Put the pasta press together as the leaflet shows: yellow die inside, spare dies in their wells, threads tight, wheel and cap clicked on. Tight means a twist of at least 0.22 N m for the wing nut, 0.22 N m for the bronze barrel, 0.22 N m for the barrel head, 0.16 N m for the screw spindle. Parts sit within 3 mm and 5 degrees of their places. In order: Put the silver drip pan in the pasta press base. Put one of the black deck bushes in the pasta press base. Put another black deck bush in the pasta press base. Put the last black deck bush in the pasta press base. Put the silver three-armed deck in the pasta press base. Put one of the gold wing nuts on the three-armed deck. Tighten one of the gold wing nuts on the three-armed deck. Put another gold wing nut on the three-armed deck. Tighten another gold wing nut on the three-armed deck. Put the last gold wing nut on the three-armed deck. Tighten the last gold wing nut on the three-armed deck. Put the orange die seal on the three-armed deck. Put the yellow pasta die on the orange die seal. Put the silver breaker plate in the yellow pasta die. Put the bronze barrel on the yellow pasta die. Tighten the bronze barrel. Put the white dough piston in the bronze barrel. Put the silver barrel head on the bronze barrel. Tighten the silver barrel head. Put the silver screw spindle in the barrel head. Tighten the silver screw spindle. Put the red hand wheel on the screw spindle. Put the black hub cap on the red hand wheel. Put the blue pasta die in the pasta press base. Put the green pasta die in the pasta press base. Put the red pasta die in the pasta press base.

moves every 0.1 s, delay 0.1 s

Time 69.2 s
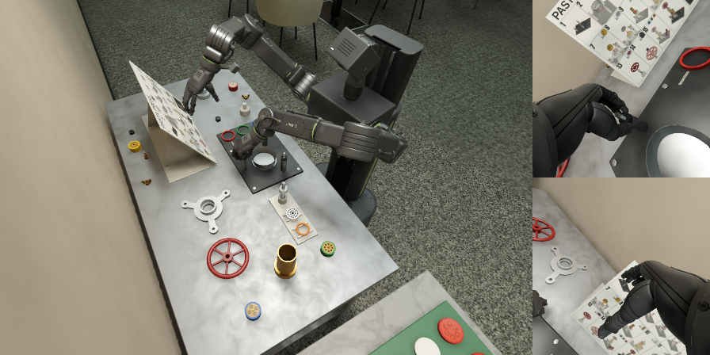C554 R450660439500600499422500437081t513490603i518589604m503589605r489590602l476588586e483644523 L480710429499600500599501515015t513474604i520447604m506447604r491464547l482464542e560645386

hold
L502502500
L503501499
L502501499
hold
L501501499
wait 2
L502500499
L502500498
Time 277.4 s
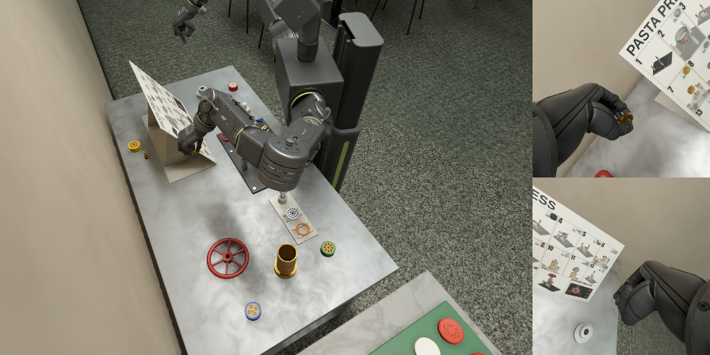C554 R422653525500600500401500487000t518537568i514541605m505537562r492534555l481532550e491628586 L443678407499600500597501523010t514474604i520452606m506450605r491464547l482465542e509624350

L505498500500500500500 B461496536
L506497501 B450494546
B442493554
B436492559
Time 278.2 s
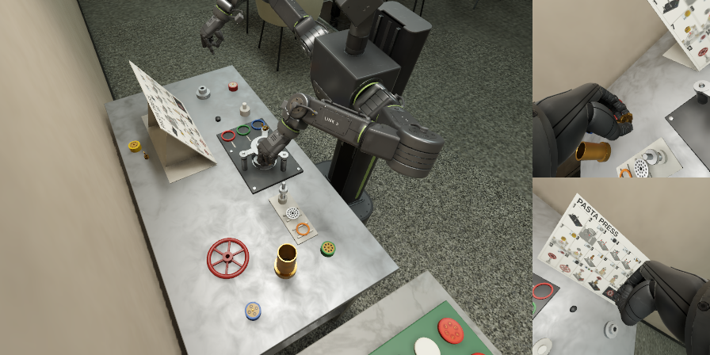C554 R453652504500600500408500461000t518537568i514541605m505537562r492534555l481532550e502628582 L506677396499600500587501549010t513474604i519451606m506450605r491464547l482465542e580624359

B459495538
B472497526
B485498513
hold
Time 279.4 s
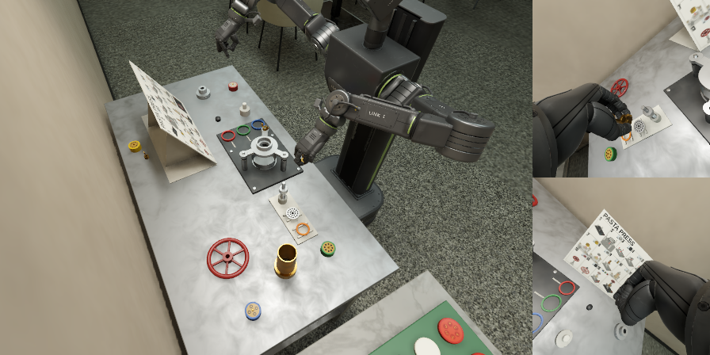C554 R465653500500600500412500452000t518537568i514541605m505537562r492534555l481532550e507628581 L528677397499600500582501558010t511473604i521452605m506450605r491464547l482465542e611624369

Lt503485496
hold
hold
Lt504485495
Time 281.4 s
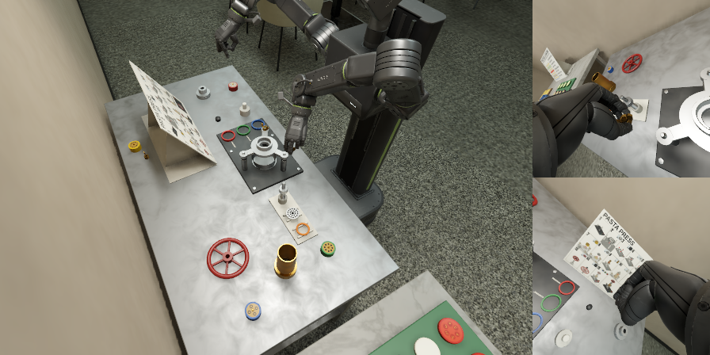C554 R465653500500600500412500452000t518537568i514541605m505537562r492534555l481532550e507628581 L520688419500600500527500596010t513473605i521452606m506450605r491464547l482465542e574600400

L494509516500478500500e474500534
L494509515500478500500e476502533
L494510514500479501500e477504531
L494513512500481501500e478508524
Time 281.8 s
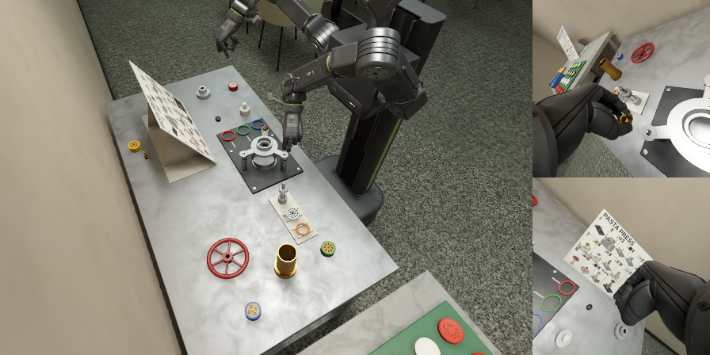C554 R465653500500600500412500452000t518537568i514541605m505537562r492534555l481532550e507628581 L517691425500600499503501600010t513473605i521452606m506450605r491464547l482465542e565600411

L496515509500484500500e479512516
L498518506500490500500t504485495e481516505
L499517503
L500512501
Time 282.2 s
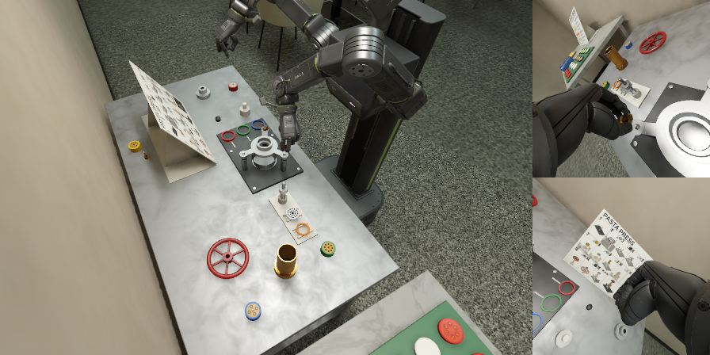C554 R465653500500600500412500452000t518537568i514541605m505537562r492534555l481532550e507628581 L515696428500600499487501599010t513474605i521452606m506450605r491464547l482465542e559603417

hold
hold
hold
hold
L501500499
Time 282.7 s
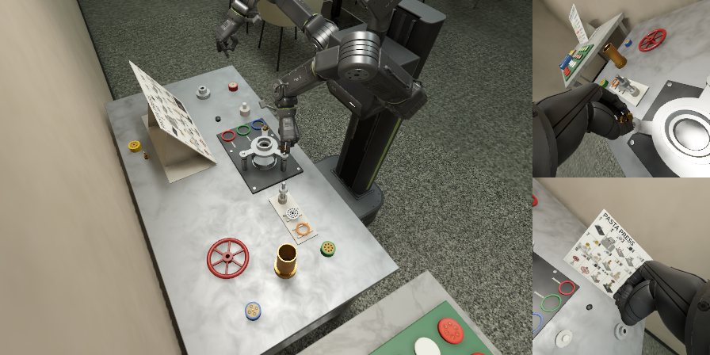C554 R465653500500600500412500452000t518537568i514541605m505537562r492534555l481532550e507628581 L515698428500600499486501599010t514474605i521452606m506450605r491464547l482465542e557605417

L501500499500499500500
L501500498
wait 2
Lt501484495m499505498
hold
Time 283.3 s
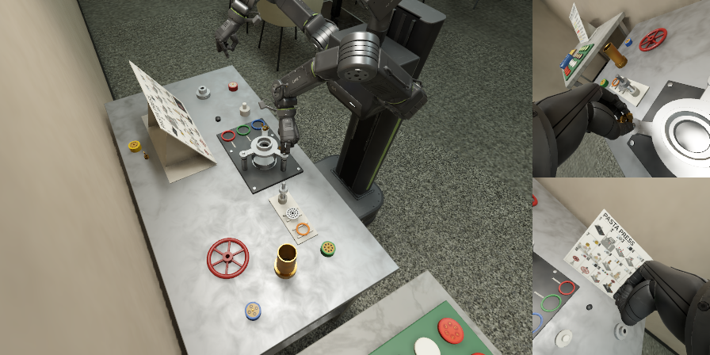C554 R465653500500600500412500452000t518537568i514541605m505537562r492534555l481532550e507628581 L515698427500600499485501599010t514474605i521452606m506450605r491464547l482465542e556605417

hold
L502500500
L503500501
L505501501
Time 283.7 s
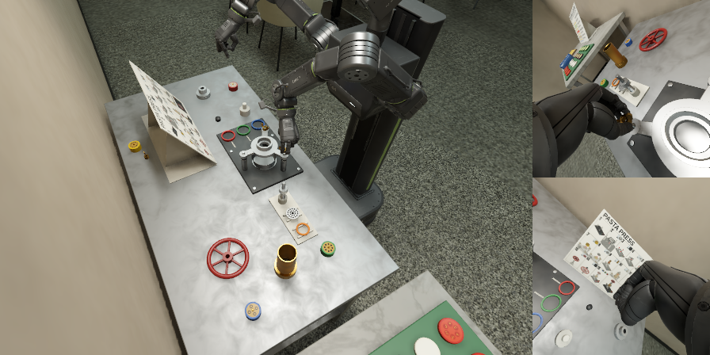C554 R465653500500600500412500452000t518537568i514541605m505537562r492534555l481532550e507628581 L515698427500600499485501599010t513473605i521452606m505450605r491464547l482465542e556605417

L505503502
L505504502
L503505501
L502505500
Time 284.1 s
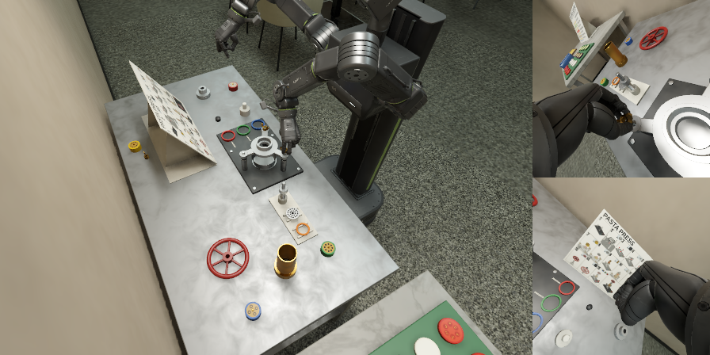C554 R465653500500600500412500452000t518537568i514541605m505537562r492534555l481532550e507628581 L516699428500600499485501599010t513473605i521452606m505450605r491464547l482465542e556605417

L502505500e497506496
L502504500e497507493
L502503500
L502503499
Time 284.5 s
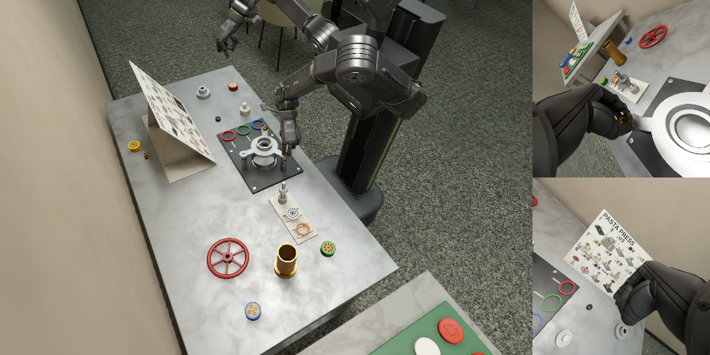C554 R465653500500600500412500452000t518537568i514541605m505537562r492534555l481532550e507628581 L517701428500600499485501599010t513473605i521452606m505450605r491464547l482465542e555607416

L501502500
L501502500
L501499500
hold
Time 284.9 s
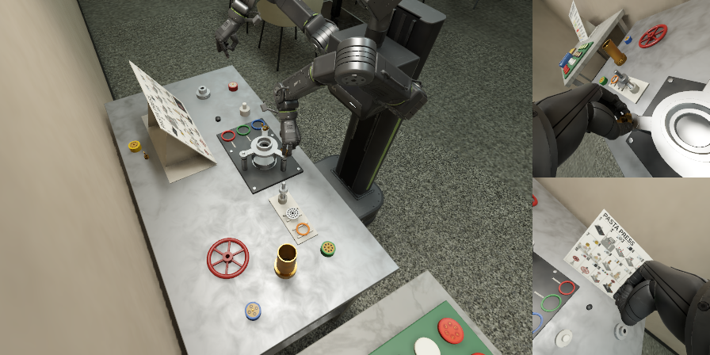C554 R465653500500600500412500452000t518537568i514541605m505537562r492534555l481532550e507628581 L517702428500600499485501599010t513473605i521452605m505450605r491464547l482465542e555607416

hold
hold
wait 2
Lt501486495i498509497m500506497
L500500499
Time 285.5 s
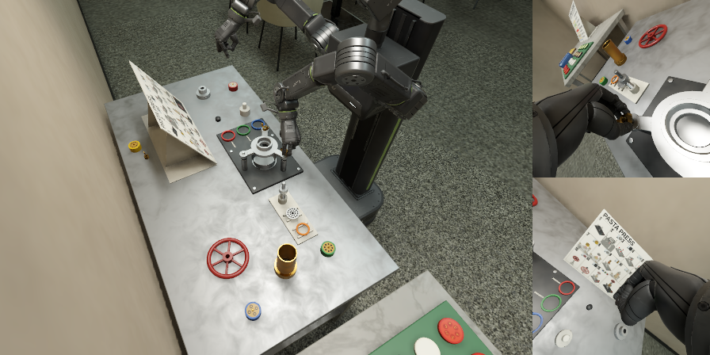C554 R465653500500600500412500452000t518537568i514541605m505537562r492534555l481532550e507628581 L517701428500600499485501599010t513473605i521452605m505450605r491464547l482465542e555607415

L499501499
hold
hold
hold
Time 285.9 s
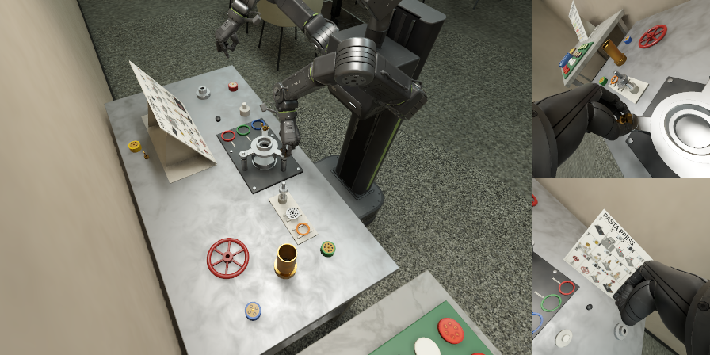C554 R465653500500600500412500452000t518537568i514541605m505537562r492534555l481532550e507628581 L516702428500600499485501599010t512474604i521452606m505450605r491464547l482465542e555608415

L501501500
hold
hold
L502500500
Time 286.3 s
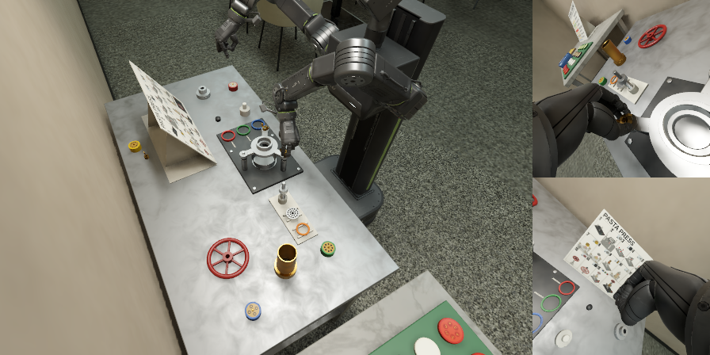C554 R465653500500600500412500452000t518537568i514541605m505537562r492534555l481532550e507628581 L516702428500600499485501599010t512473604i521452606m505450605r491464547l482465542e555608416

L502500500
hold
L501501500
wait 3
L502501499500503500500
L502500499500508500500
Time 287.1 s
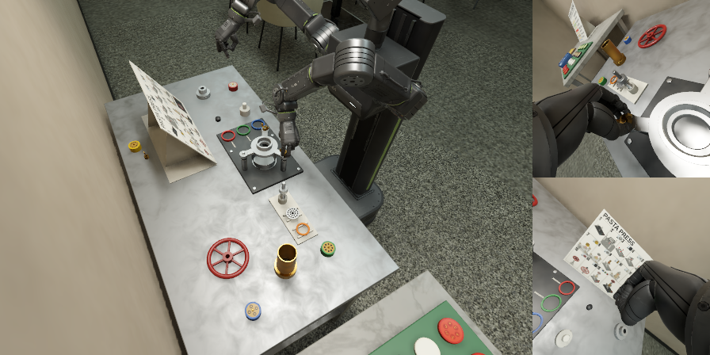C554 R465653500500600500412500452000t518537568i514541605m505537562r492534555l481532550e507628581 L516702428500600499485501599010t513473604i521452606m505450605r491464547l482465542e554608416

L502500500500514500500
L502500500501519500500
L502501500501523500500
L502500500500525500500
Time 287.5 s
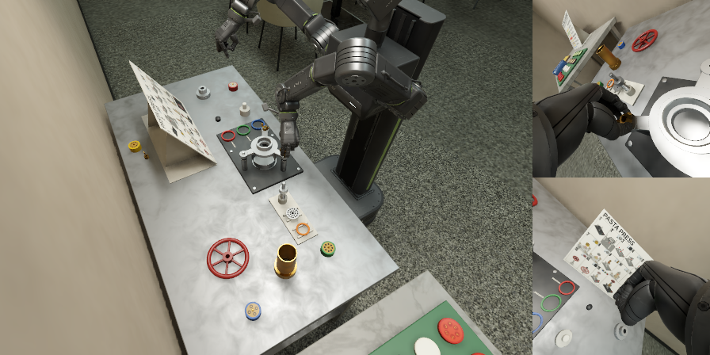C554 R465653500500600500412500452000t518537568i514541605m505537562r492534555l481532550e507628581 L516702428500600499497501600010t513473604i521452606m505450604r491464547l482465542e555607415

L501500500500525501500
L501500500500526500500
L501500500500526500500
L501500500500526500500t498486495m500505498
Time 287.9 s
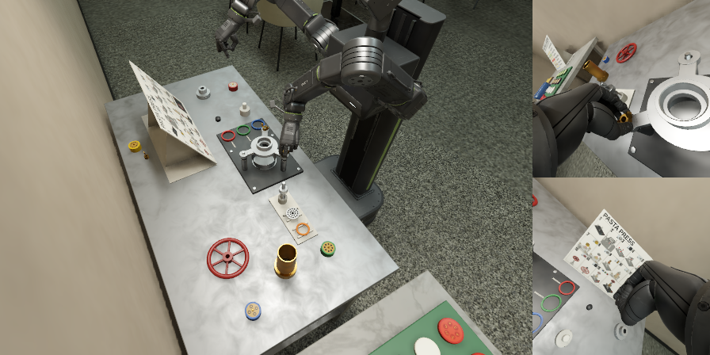C554 R465653500500600500412500452000t518537568i514541605m505537562r492534555l481532550e507628581 L516702428500600499527501596010t514473604i521452606m505451604r491464547l482465542e559605411

L502500500500525500500
L502500499500525500500
L502501499500526500500
L502500499500526500500
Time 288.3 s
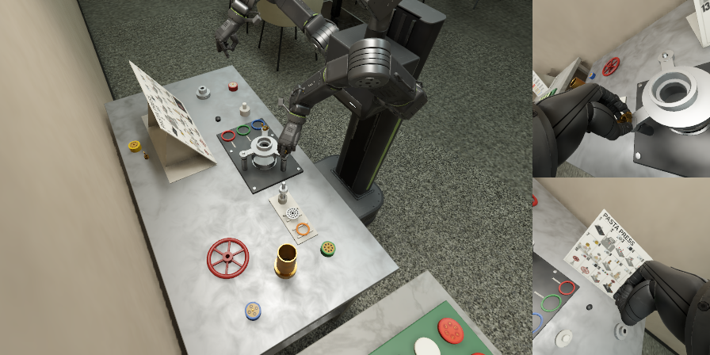C554 R465653500500600500412500452000t518537568i514541605m505537562r492534555l481532550e507628581 L516702428500600499553501585010t514473604i521452606m505450604r491464547l482465542e563604407

L502500499501526500500
L502500499501525500500
L502501499501525500500
L502501499500525501500
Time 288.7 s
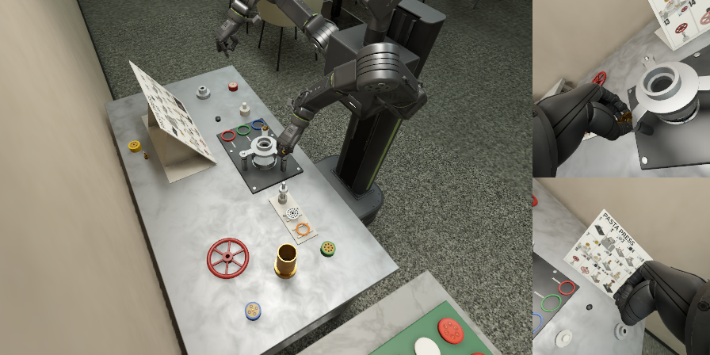C554 R465653500500600500412500452000t518537568i514541605m505537562r492534555l481532550e507628581 L516702428500600500574500567010t514473604i521452606m505450604r491464547l482465542e567604402

L502500499500526501500
L502500499500526500500
L501500499500526500500
L501500499500525500500t498486496
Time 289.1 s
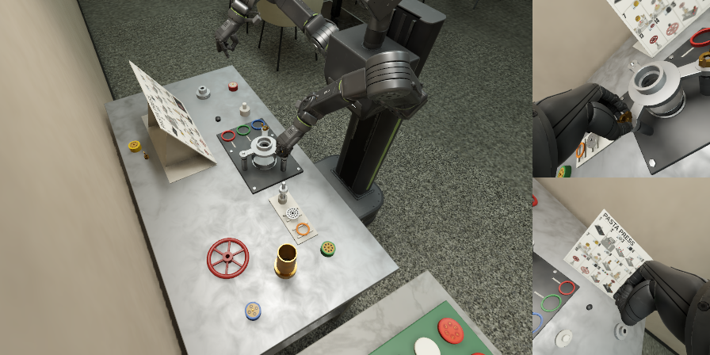C554 R465653500500600500412500452000t518537568i514541605m505537562r492534555l481532550e507628581 L516702428499600500589501547010t514473604i521452606m505450605r491464547l482465542e570605397

L502501499500525500500
L502500499500525500500
L501500499500526500500
L501501499500526500500
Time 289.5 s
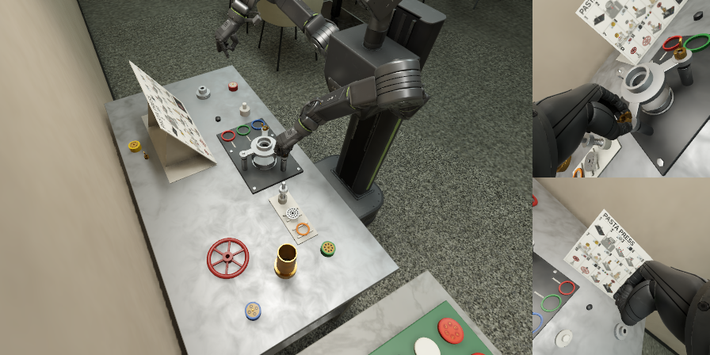C554 R465653500500600500412500452000t518537568i514541605m505537562r492534555l481532550e507628581 L516702428499600500598501521010t513473604i521452606m505450605r491464547l482465542e575606392

L501501499500526500500
L501500499500525500500
L501500499500525500500
L501500499501525500500
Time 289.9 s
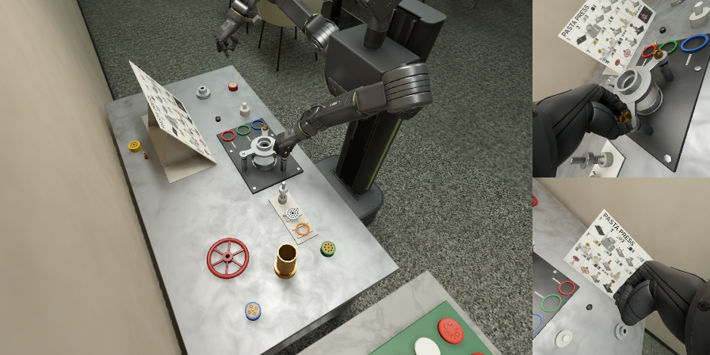C554 R465653500500600500412500452000t518537568i514541605m505537562r492534555l481532550e507628581 L516703428499600500600501492010t512473604i521452606m505450605r491464547l482465542e579607389

L501501498501526500500
L501501498501526500500
L501500498500526501500
L501500499500525501500
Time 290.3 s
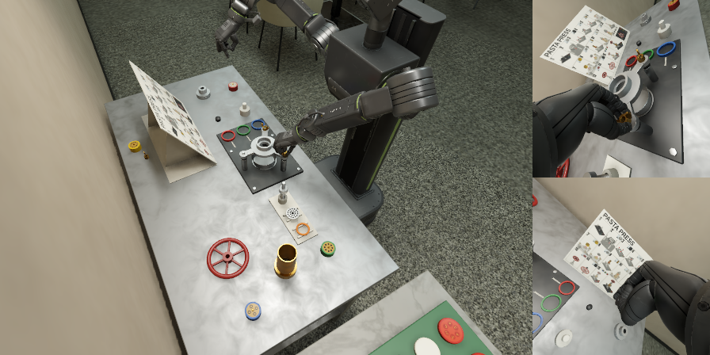C554 R465653500500600500412500452000t518537568i514541605m505537562r492534555l481532550e507628581 L516703428500600501594500465009t512472604i521452606m505449605r491464547l482465542e581608386

L500500499500525501500
L500501499500525501500
L501501499501526501500
L501501499501526500500
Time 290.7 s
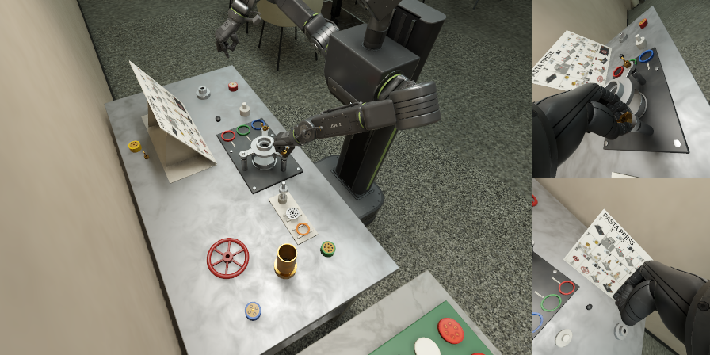C554 R465653500500600500412500452000t518537568i514541605m505537562r492534555l481532550e507628581 L516703428499600500579501438010t513473605i521452606m505450605r491464547l482465542e585620376

L501501499501526500500
L501501499501526500500
L501501499501526500500
L501501499500526500500
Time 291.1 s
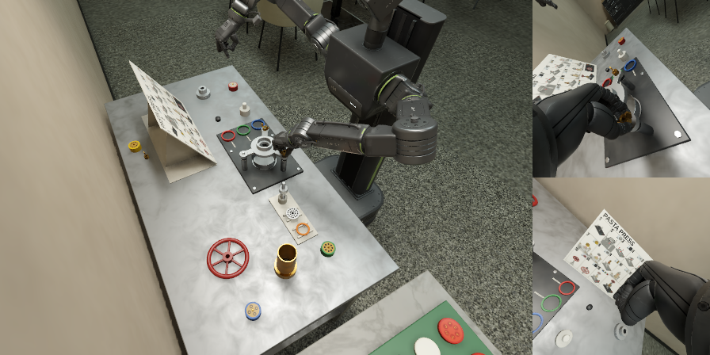C554 R465653500500600500412500452000t518537568i514541605m505537562r492534555l481532550e507628581 L516703428499600501561501421010t512473605i521452606m505450605r491464547l482465542e586631371

L501501499500526500500
L501501499500526500500
L501500499500526499500
L501500499500526499500
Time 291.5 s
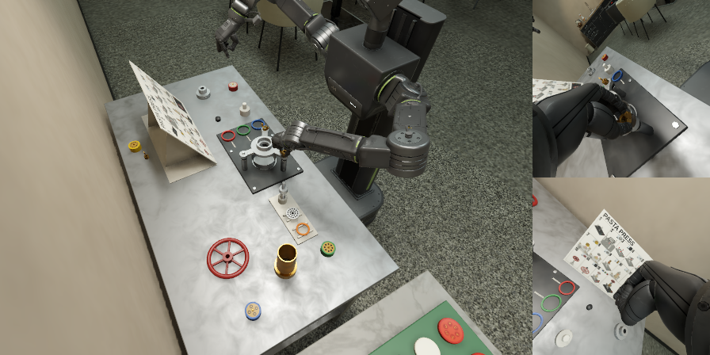C554 R465653500500600500412500452000t518537568i514541605m505537562r492534555l481532550e507628581 L516703428499600501537501407010t512473604i521452606m505449605r491464547l482465542e584639369

L500501500500526499500
L501501500500526500500
L501501500500526500500
L501500500500526500500
